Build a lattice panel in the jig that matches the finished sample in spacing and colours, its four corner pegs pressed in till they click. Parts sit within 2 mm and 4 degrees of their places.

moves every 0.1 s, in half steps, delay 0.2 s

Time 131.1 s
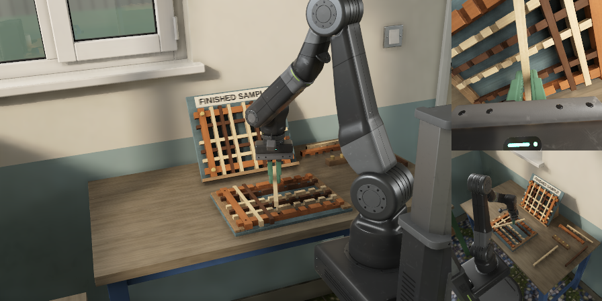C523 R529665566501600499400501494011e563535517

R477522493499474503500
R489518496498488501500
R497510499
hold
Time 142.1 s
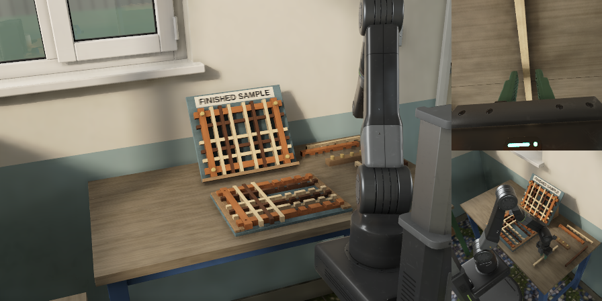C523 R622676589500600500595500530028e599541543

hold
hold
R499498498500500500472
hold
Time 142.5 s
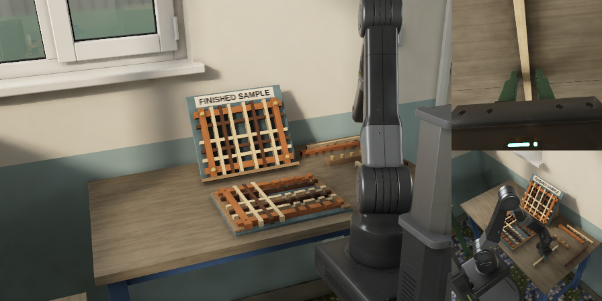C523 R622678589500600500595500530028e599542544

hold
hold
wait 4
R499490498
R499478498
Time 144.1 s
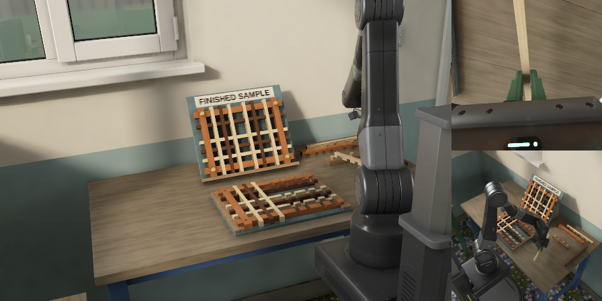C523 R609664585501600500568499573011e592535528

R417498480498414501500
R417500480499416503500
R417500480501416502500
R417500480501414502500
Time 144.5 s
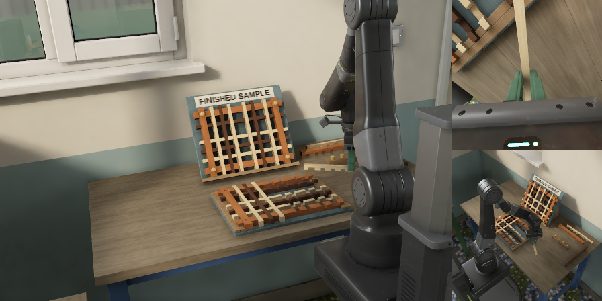C523 R591663581501600500511500599011e585533523

R416502478498414501500
R417504480498416501500
R418502481501416502500
R418500481501414502500
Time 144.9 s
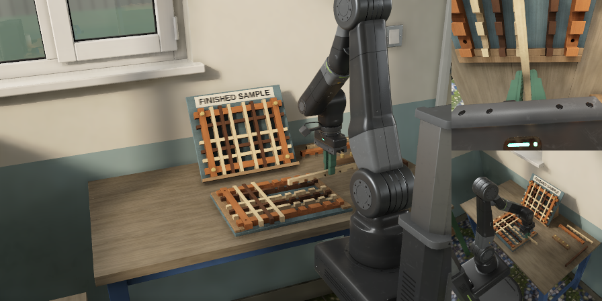C523 R573664577501600500449501586011e580533520

R420498481499414503500
R419498479498416501500
R417500480498416501500
R419502479499416503500
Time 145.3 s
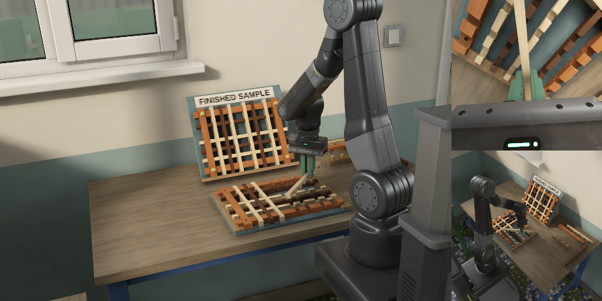C523 R555664573501600500407501538011e574533518

R428508481499424503500
R443516485501436502500
R461522491501456502500
R478522494500474500500
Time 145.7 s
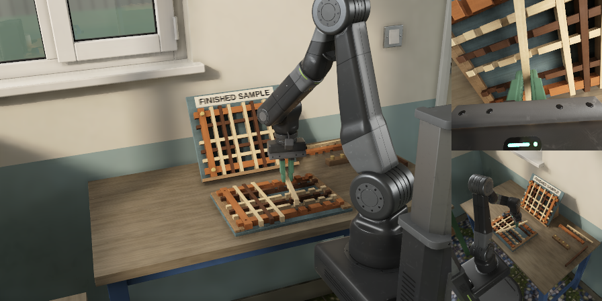C523 R540666569501600500402501482011e567535518

R492518497498488501500
R497510499
R500504500
hold
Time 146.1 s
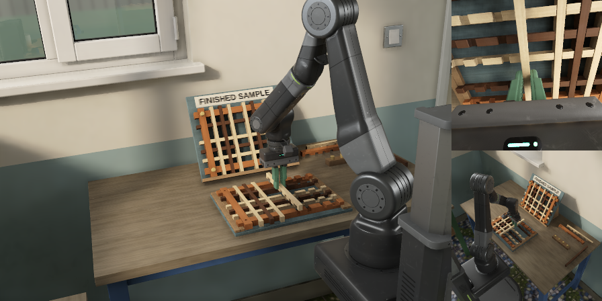C523 R537670568500600500405500470011e563536520

hold
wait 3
R504498500
hold
hold
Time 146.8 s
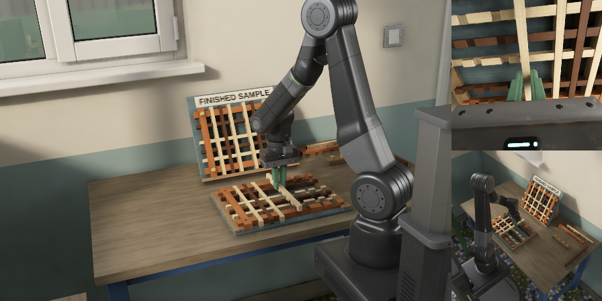C523 R537670568500600500405500470011e563536521

hold
R502502499
R499506498
R499508498
R500508500
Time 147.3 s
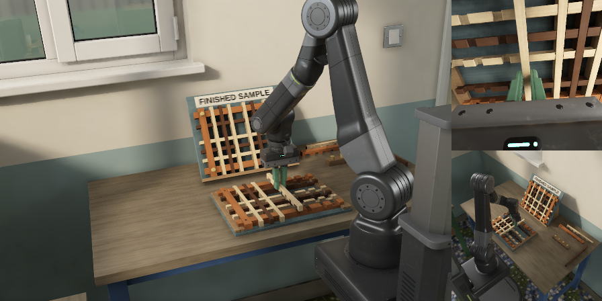C523 R537670568500600500405500470011e563537521

R501508502
R501510502
R500508500
R500508500
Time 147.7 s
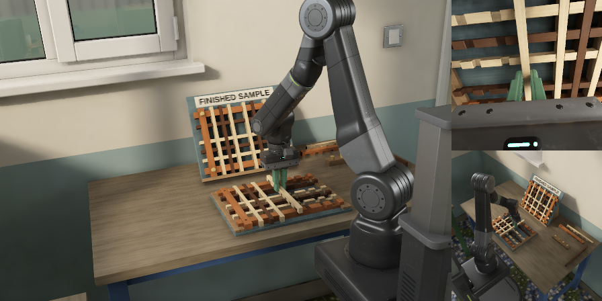C523 R537672568500600499405500470011e561537522

R500510500
R500512500
R500514500
R500514500
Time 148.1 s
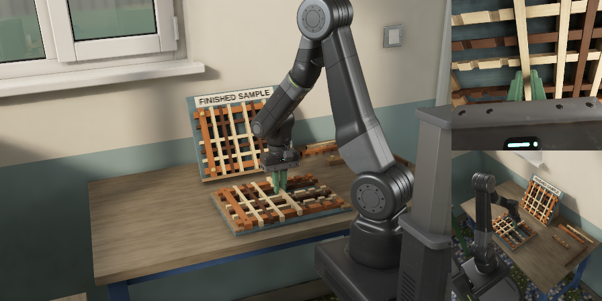C523 R537673568500600500404500470011e560538523

R500506500
hold
R500504500500500500500
hold
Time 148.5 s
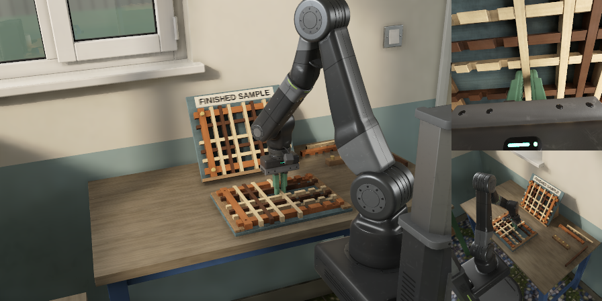C523 R537675568500600500405501470011e559539524

hold
R500502500
R498500501500500500514
R498500501500500500507
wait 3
R502498499
hold
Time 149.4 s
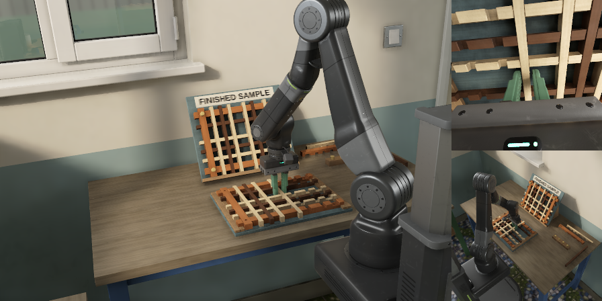C523 R537676568500600500405500470018e559539524

hold
hold
R503490501
R503476503500502500500
R512456508500510500500
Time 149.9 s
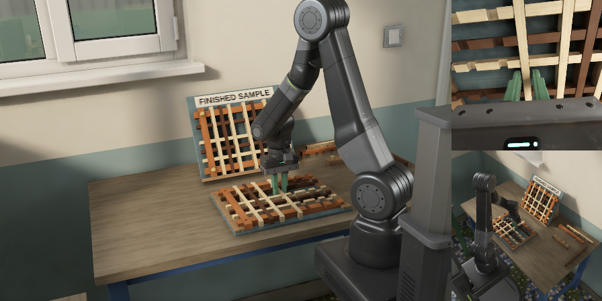C523 R537675568500600500405500470018e560538524

R523440518500524500510
R545438537500546500500
R566450556500568500500
R589468574500588500500
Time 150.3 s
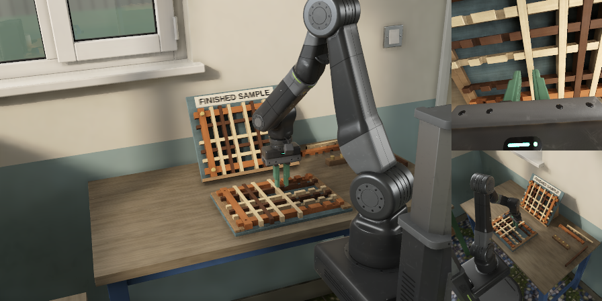C523 R540665572500600500401500483018e568535519

R604486588500600500500
R608496592501604497500
R606500593501604497500
R605502591501604497500
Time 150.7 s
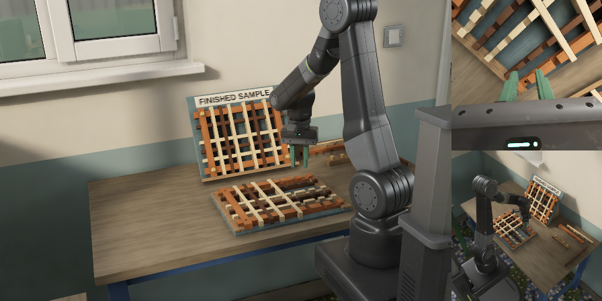C523 R560659588499600500412500548028e576535526

R606504593502604499500
R606504593502604499500
R606504593499604498500
R605504596499604498500
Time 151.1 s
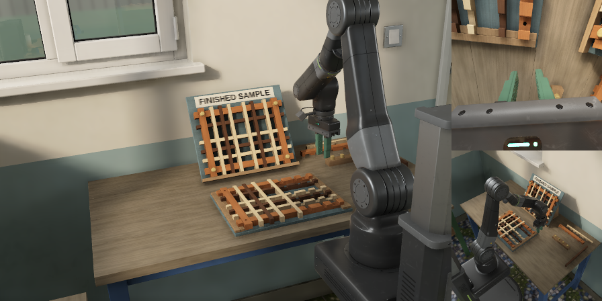C523 R583659608500600500471500596028e582540541

R605502596501604497500
R605500591501604497500
R601498587502602499500
R590500576502594499500
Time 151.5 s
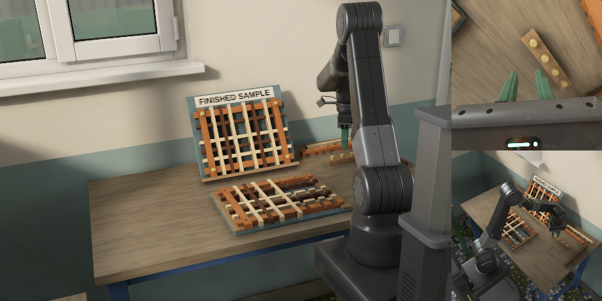C523 R606660629500600499547501588028e592549556

R575500561502580499500
R551498541501558497500
R531498526501536497500
R512498512502516499500
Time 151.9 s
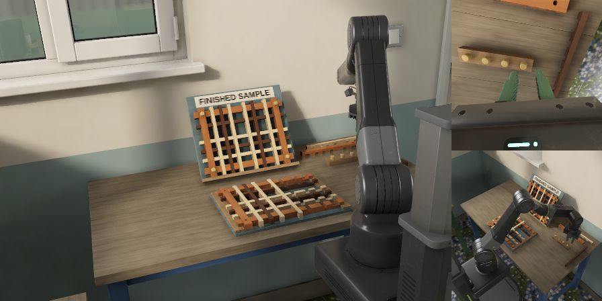C523 R624660644500600499591501542028e600558567

hold
hold
hold
hold
